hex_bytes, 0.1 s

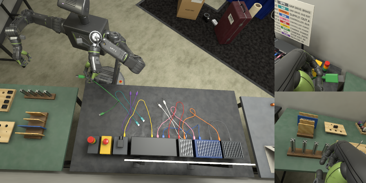R -751 1028 658, 35 93 -14, -35 -1 -94, 4, tips 17 33 106, 18 61 108, 6 44 74, -10 40 66, -21 39 59. L -241 778 410, -57 68 -47, -64 0 77, 0, tips 13 -39 106, 19 -50 108, 7 -45 63, -10 -43 56, -22 -41 51. Base. Camera 1258, 5 92 40, 100 -6 0

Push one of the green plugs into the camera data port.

800800800800800800F568008008008008008008008008008008008008008008007738CB8C97F277580FFFF800800800800800800800800800800800800800800800800800800
